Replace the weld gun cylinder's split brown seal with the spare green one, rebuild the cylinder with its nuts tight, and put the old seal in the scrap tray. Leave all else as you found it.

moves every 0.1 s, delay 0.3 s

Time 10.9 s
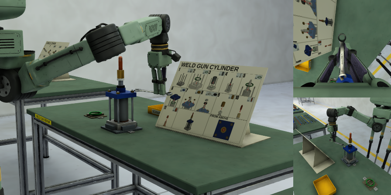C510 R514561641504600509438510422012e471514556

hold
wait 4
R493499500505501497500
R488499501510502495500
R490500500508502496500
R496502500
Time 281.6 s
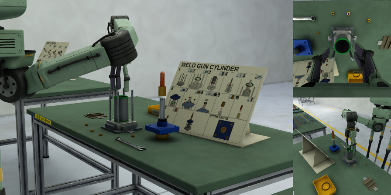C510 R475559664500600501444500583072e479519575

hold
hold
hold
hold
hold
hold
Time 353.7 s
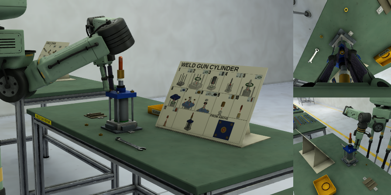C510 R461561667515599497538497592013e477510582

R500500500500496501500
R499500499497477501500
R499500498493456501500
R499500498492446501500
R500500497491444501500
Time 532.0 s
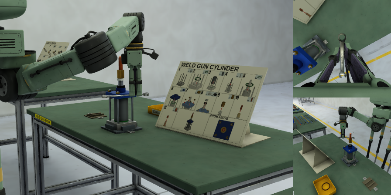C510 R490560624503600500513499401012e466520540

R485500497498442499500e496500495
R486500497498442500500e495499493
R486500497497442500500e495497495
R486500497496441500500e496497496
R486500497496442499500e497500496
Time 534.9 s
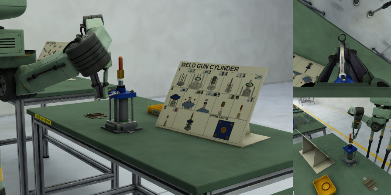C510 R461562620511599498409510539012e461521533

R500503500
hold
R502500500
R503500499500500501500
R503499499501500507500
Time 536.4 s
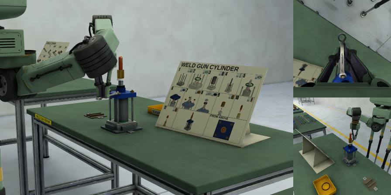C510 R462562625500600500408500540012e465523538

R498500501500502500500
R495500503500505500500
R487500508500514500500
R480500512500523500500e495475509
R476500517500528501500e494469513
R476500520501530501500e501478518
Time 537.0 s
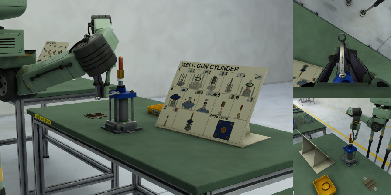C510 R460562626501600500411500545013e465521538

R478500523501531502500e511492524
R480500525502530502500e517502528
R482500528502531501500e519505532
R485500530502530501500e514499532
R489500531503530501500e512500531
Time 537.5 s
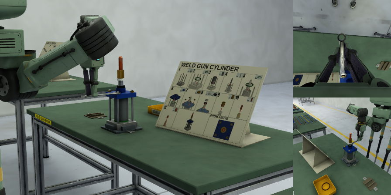C510 R450562635501600498442502581013e466511546

R491500530503528501500e512503531
R495500522503519501500e508504521
R498500512503509501500e503503508
Re501503501
hold
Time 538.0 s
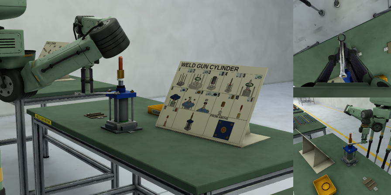C510 R444562647501600498486502599013e473511563

R499499504502501500500
R500499499502496500500
R501499493502491500500
R498499491501492500500
R494499493
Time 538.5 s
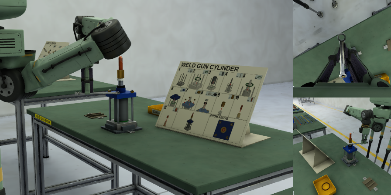C510 R444562648500600499487501599013e474512565

R489497492
R487493489500498500500
R494490483500496500500
R505489477499492500500
R519491470499482499500e492514468
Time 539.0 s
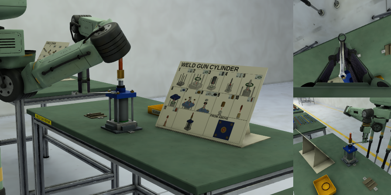C510 R441561644501600500479500598012e474514561

R527494465499471497500e482509457
R531498463498461496500e484517459
R533502465497455495500e488525467
R534507473496456495500e484513470
R531510482496461495500e478495473
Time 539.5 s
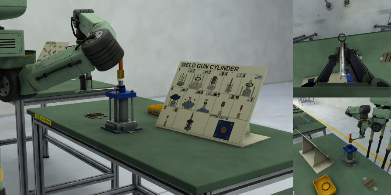C510 R448556629503600501448501586012e469518547

R524509492497471496500e485492484
R515508501498483497500
R507506504499492499500
hold
R501500500
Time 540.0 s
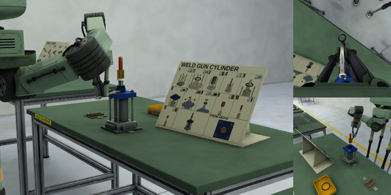C510 R462560619509600500407509535012e461523532

hold
hold
hold
hold
hold
hold
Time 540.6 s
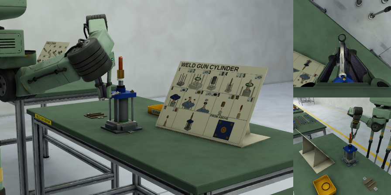C510 R464561620510599499406510531012e462524533

R498499507500501494500
R496499513500501489500
R496501511500501491500
R499503504
hold
R501501500500500500500
R502500500
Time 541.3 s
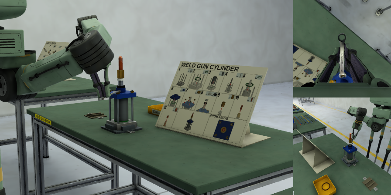C510 R462562623521598499408520533012e463520536

R503500500500500501500
R503499500500500507500
R503498500501501512500
R502499500501501514500
R501500500501501511500
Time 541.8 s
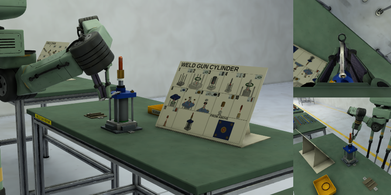C510 R463562623519598499407518532012e463520536

R500500503500501507500
R500500505
hold
hold
hold
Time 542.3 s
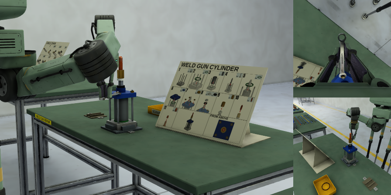C510 R464562624500600500405500533012e466526537

R498499501500502500500
R495499503500505500500
R488500506500512500500
R482500509500519500500e496480504
R477500512501524501500
R476500515501526501500
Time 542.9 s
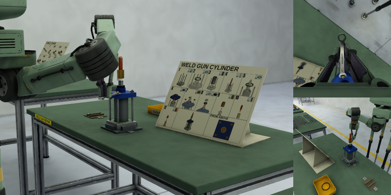C510 R463562625500600500407500536012e466524538

R477500517501526502500
R478500519502525502500e503486516
R479500521502526502500e507492519
R482500522502524502500e510496521
R488499516502516502500e508500514
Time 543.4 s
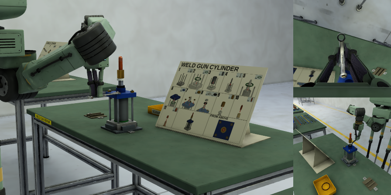C510 R454562630502600498426502567013e464513542

R493499510503508502500
hold
hold
R494500509502506501500e503500505
R493500512502509501500e505501509
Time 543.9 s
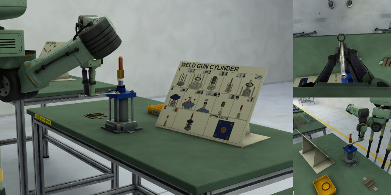C510 R449562636501600498448502585013e467510550

R494500511502508501500e504501507
hold
hold
hold
R495499509503507501500e502501504
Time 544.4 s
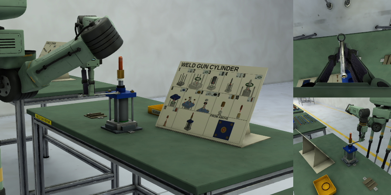C510 R448562638501600498454503589013e469511552

R493499512503510501500e504501508
R494499512e504501508
hold
R497499507503503501500
hold
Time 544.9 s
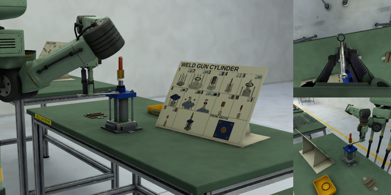C510 R447562639501600498460502592014e470511554

hold
R496499510502507501500e503501505
R494499513502510501500e505502509
R495499512503508501500
R496500509
hold
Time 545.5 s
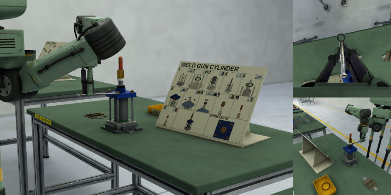C510 R446562640501600498464503593014e470511555

hold
R496499510503505501500
R495499512503506502500
hold
hold
R495500511504503501500
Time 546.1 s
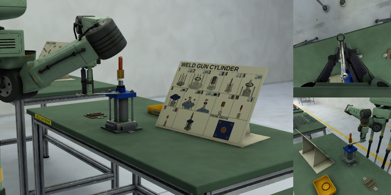C510 R446562641502600497468503595015e471511557

hold
hold
R497500506504497502500
R499499502504492502500
R501499497504490502500
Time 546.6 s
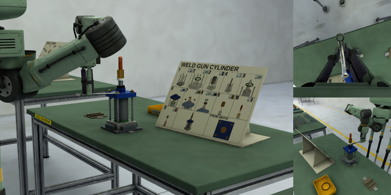C510 R446562641502600496471504595015e471510558

R503500494502491501500
R501500495501494501500
R499500497
R498500498
hold
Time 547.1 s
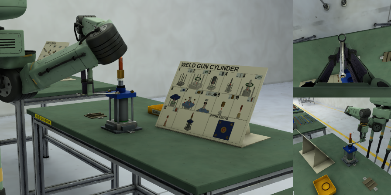C510 R446562640501600500457501591013e472515554

hold
hold
R499500499
R497499497500499500500
R493498494500494499500
R492497492499486498500
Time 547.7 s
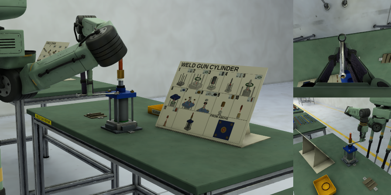C510 R446562638500600500456500590012e472516553

R496498494498473496500
R504500498497465495500e507509508
R512501499497466495500e500499501
R515501498497470495500e498498498
R510500499498483497500
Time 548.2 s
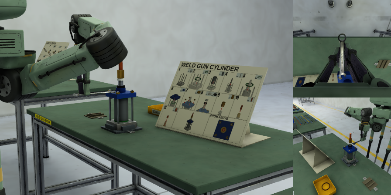C510 R444561635504600499438503579013e473518553

R504501500499493499500
R501500500
hold
hold
hold
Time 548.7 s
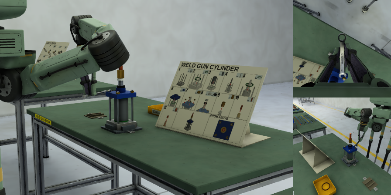C510 R449561635510599498412510547012e473519553

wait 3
R498498505499502496500
R496497509498504492500
R497499511498503492500
R499500509499501495500
R500502506
R500503503
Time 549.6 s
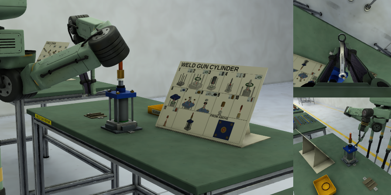C510 R448561637516599496414516549012e473515557

R500503500
hold
R502500499
R503500499500500501500
R503499499502500506500
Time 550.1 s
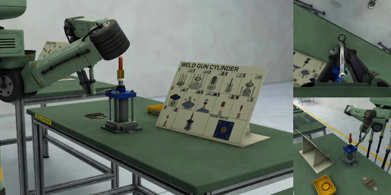C510 R448562640520598495415520550012e473512561

R503499499503501512500
R502499500503501514500
R502500500502501512500
R501500503501501507500
R501500505
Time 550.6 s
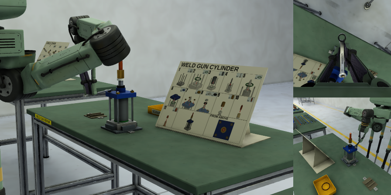C510 R449561639511599498414511550012e474517558

hold
hold
hold
R504500502501496500500e498497496
R507500500501494500500e496496494
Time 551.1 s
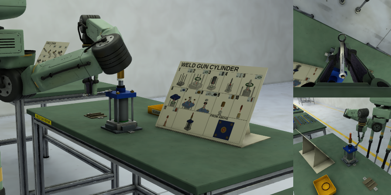C510 R449561639500600499414500551012e475522556

R505500501501495500500e497497495
R502500500e499500498
Re500500500
hold
hold
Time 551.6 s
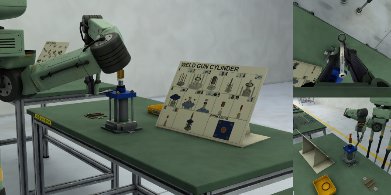C510 R451561640499600500411499545012e474521555

R498500502500502500500
R495500504500506500500
R487500508500515500500
R480500513500523500500
R477500518501528500500
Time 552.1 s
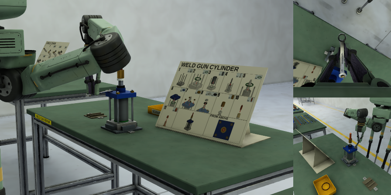C510 R451561640500600500411500546012e474521555

R478500521501530501500e501485525
R481499524501529501500e507497531
R484499525502529501500e508502533
R486500527502530501500e508504535
R489500529502529501500e508506536
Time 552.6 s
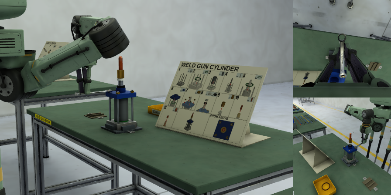C510 R441561647501600499437501577013e473511564

R492500531502530501500e504503536
R495500531502530501500e503505533
R499499532502530500500e502505531
R502499532502531500500e499499527
R505499532502531500500e500504526
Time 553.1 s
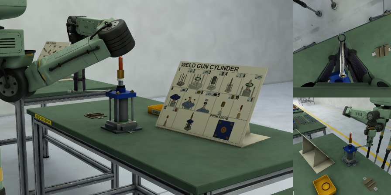C510 R435561660500600499483501599013e477511582

R508499531502530500500e499503523
R512500531502531500500
R515499530503531499500e497499517
R519499529503531499500e499506518
R522500527502531499500e498503514
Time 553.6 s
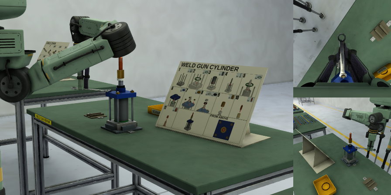C510 R435561675499600498535502594013e477513598

R525500525502532499500
R527500523502532499500
R530499520502532499500
R530499517502530498500e499499504
R522499511502520498500e501503502
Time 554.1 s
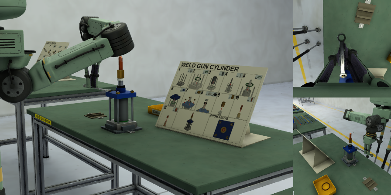C510 R443561688499600498577502564013e476513606

R513500506502510498500e501501500
Re500499499
hold
hold
R511500504502507498500
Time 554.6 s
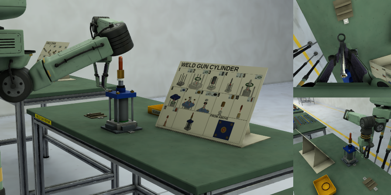C510 R452561694498600499595502533013e476513608

R514500505502510498500
R513500505502509498500
hold
R509500503
hold
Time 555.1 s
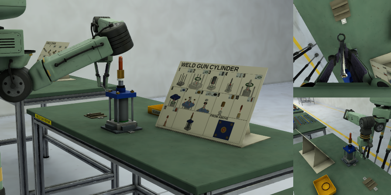C510 R454561694498600499596502527013e476513608

R509500503501504499500
R510500503501506499500
R511500503501507498500
R511500503502506498500
hold
hold
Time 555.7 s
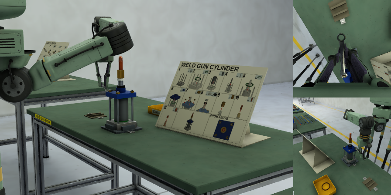C510 R454561695498600499597502524014e475513608

R513499504501508498500
R516499504501511498500
R517500504
R516500504502506497500
hold
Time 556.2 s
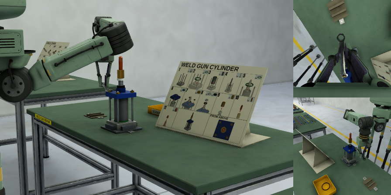C510 R455561695498600499598503520014e475512608

hold
R509500502502499496500
R503500501503493496500
R498500499502489497500
R494500497501489499500
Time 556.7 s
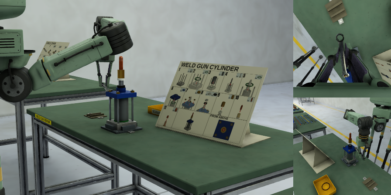C510 R455561695496600498599504516016e475512608

R495500499500493499500
R497500501
hold
hold
hold
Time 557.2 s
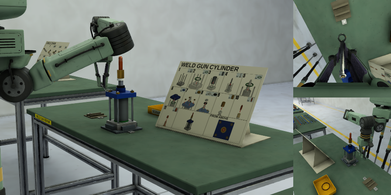C510 R453561694499600500595501532013e476513608

R499500501
R498499504
R496496510500502500500
R497493514500505500500
R507489513500516501500
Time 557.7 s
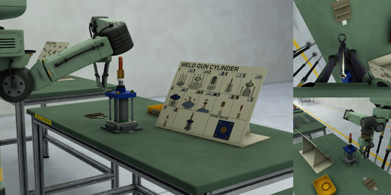C510 R452561695500600500595500532013e475512608

R523486510501528502500
R537485507501538504500
R545486504501542504500e502502497
R551487502500540504500e505510498
R552490499500534503500
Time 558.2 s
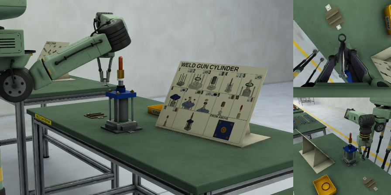C510 R457556701497600501600503503012e473510613

R552492496499527503500
R550495493499521502500
R550501490500516501500
R548509487500511500500
R544517483500506500500
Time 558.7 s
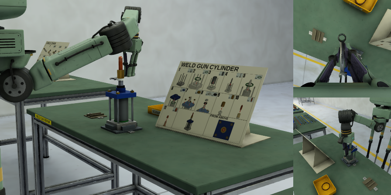C510 R484550701491600504582510444012e474512612

R538522480500503500500
R525521480
R514516483
R505508491
R501502497
